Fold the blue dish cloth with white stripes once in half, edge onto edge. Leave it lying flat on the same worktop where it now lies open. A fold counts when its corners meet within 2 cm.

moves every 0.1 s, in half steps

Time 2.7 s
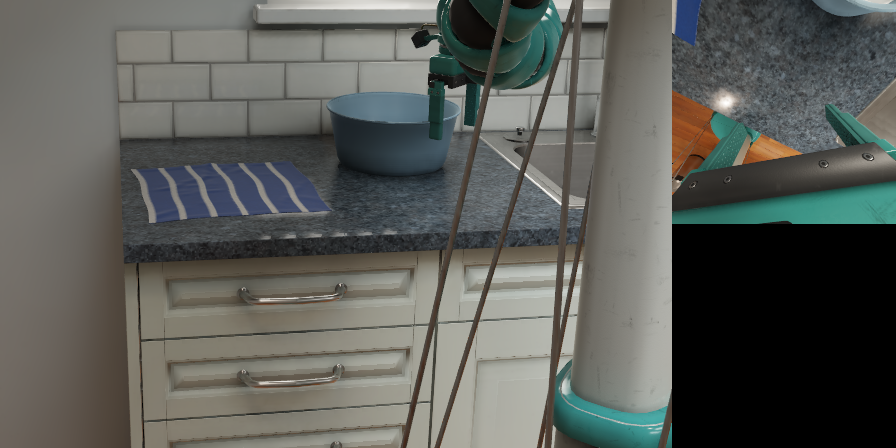C519 R553617703500600500556500583110e569559651

R501498496500500500460
R474496490502504500460
R430492482505510503460
R401490475509512504460
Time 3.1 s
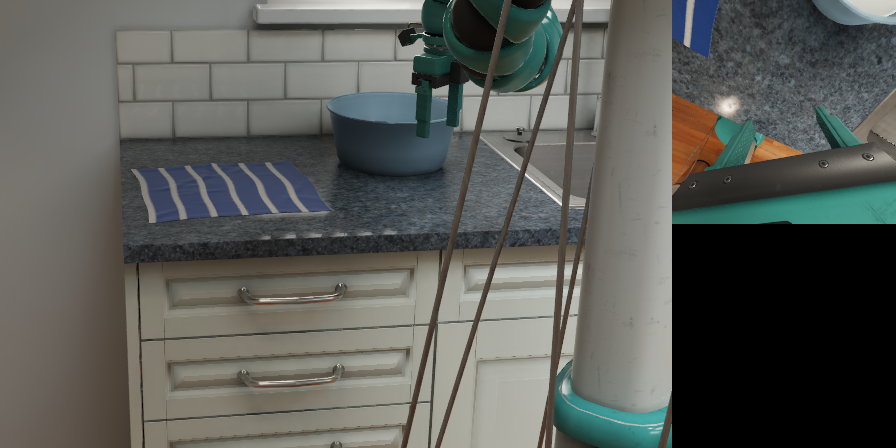C519 R544616701499600503560499580074e567559650

R393488473509514504460
R393488473507514506460
R391490473507514506470
R393492473509514506500
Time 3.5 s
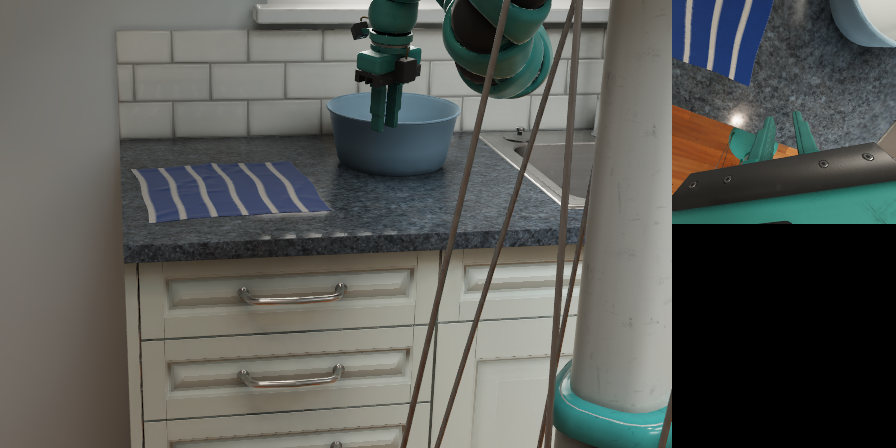C519 R521614696497600509568496573025e558561648

R391490473509514506500
R393488473507514506500
R393490473507514506500
R393490473508512508500
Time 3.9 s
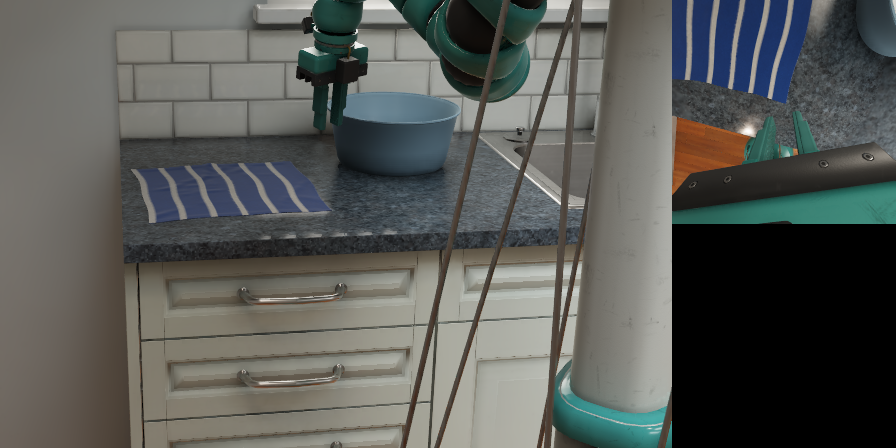C519 R498612691494599515575494565025e544562647

R395488474508512508500
R393488473509514506500
R393488473509514506500e417496479
R393488475508514508500
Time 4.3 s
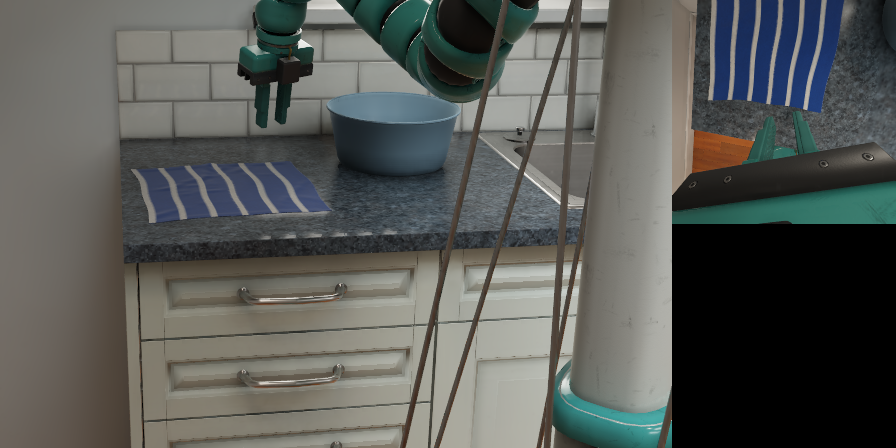C519 R475611686491597522582495557025e527563643

R395488476508514508500
R393488475508512508500
R393488473508512508500
R393490473508514508500
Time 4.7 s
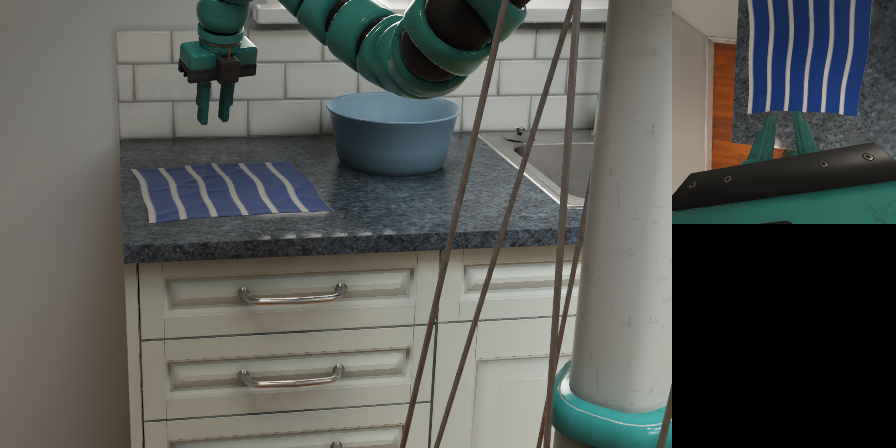C519 R453609681488596527587497549025e507562636

R393488473508514508500
R393486475510512509500
R395488476510512509500
R423490478506510508500
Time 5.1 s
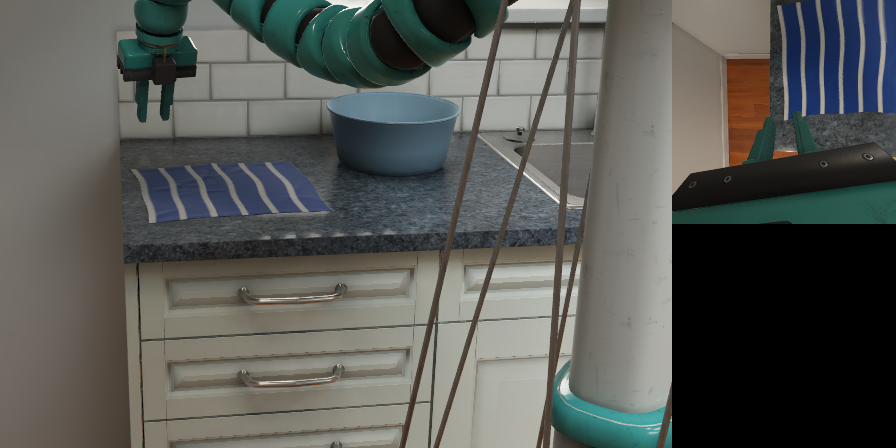C519 R430607676486593533592500540025e486559625

R464492488
hold
hold
R502498499502500500500
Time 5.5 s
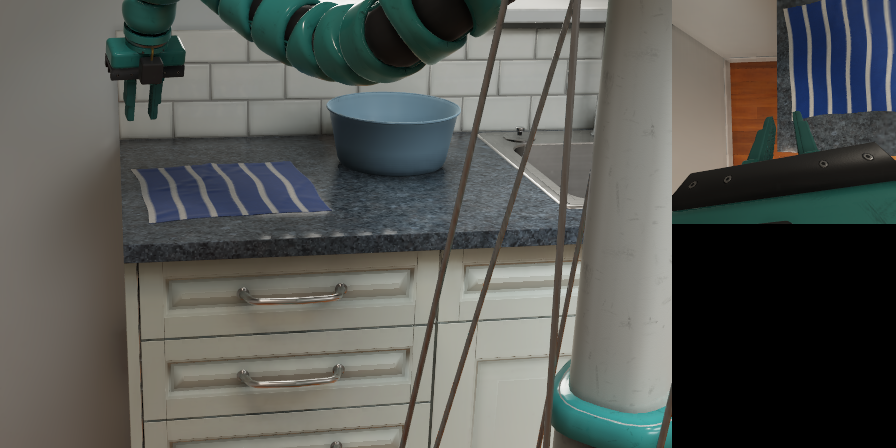C519 R428607675485593534592500539025e482558622

R500498498
hold
R500506498e497504497
R500520498e497518497
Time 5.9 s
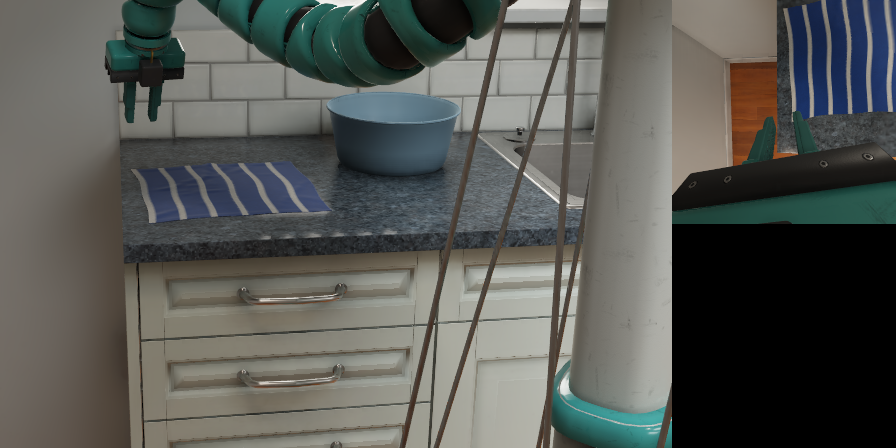C519 R428608675485593534592500539025e482559622

R501532496e496534499
R500542498e498544500
R500552498e498550500
R500546498e498546500
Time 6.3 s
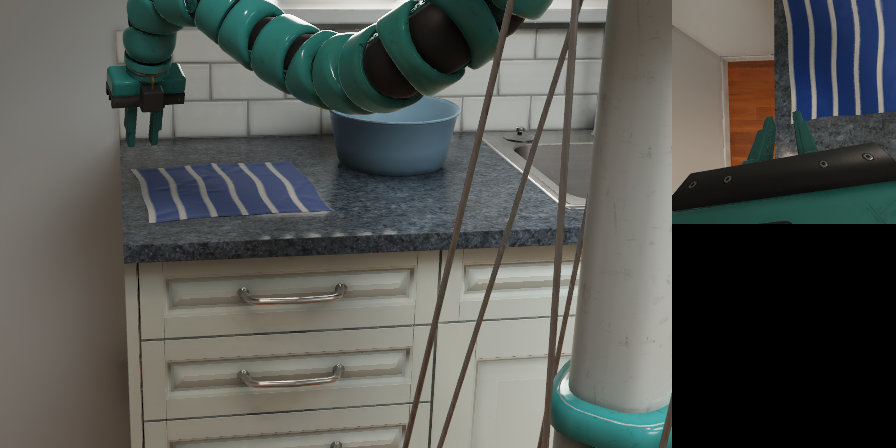C519 R428619675486593534592500539025e482568622

R501542496e498542500
R501534496e498536500
R501532496e496534499
R500534498e496536499
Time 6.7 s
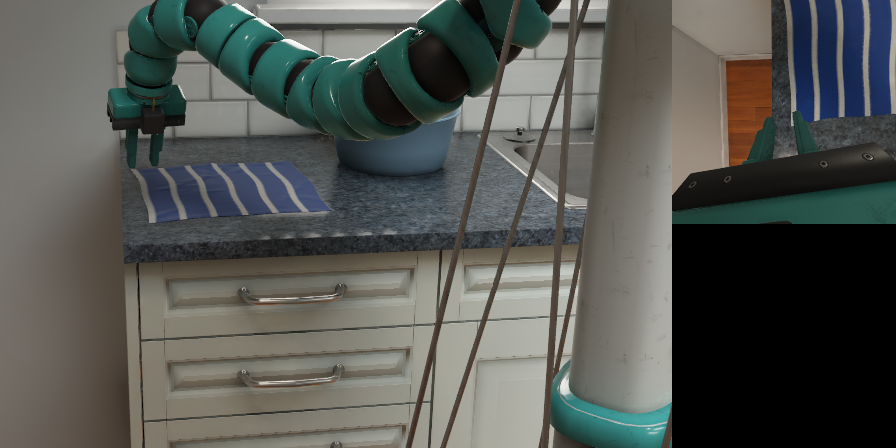C519 R428627675485593535592500539025e482576622

R500538498e496540499
R500540498e496544501
R501540496e498546501
R500534498e496540501
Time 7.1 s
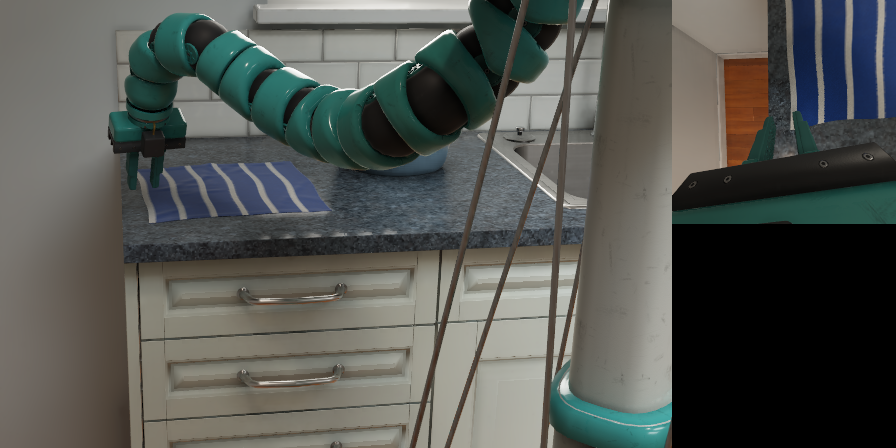C519 R428636675485593535592500539025e482585622

R500520498e496526501
hold
hold
R501500496
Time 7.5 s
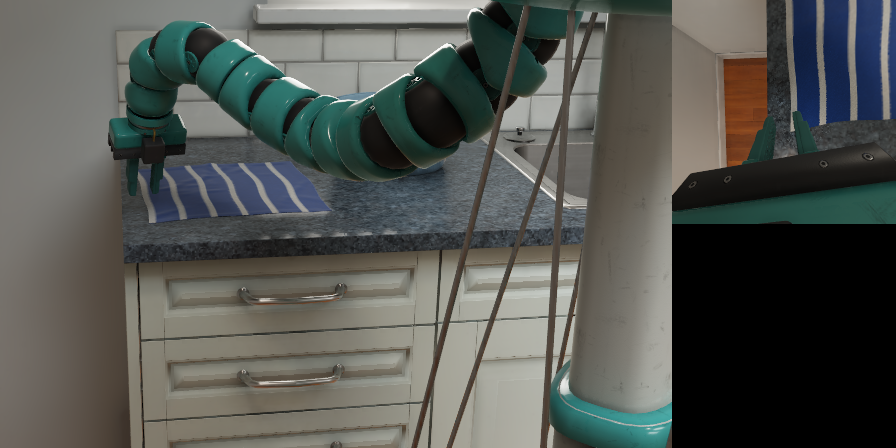C519 R428637675485593535592500539025e482588622

hold
hold
R508528502
R513556505
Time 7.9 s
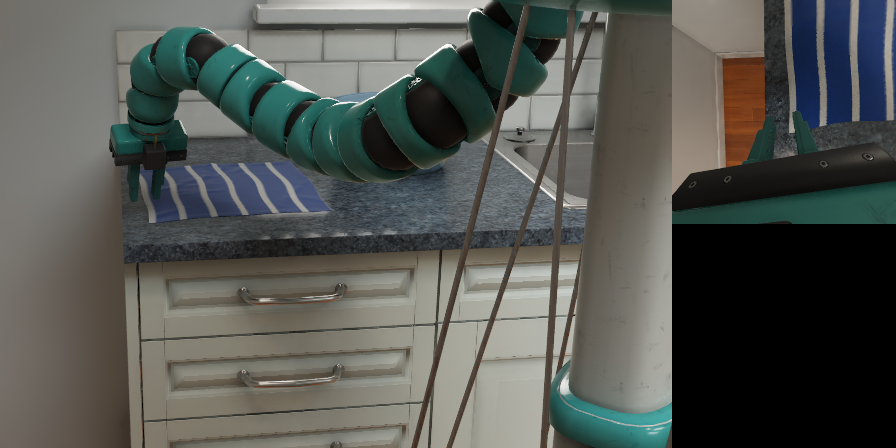C519 R429642676486593534592500539025e482590622

R509558504
R504544499
R503526497
hold
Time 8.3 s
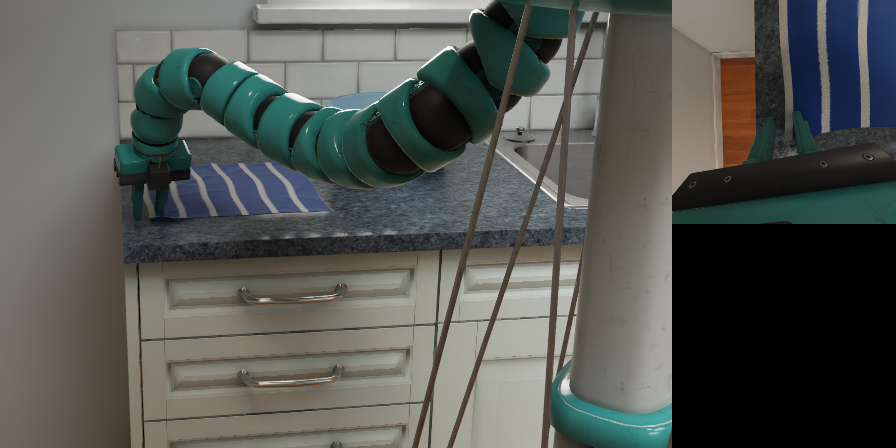C519 R429648677485592535592500539025e484595622

hold
hold
R503510497498500500475
R503506497498498500500
hold
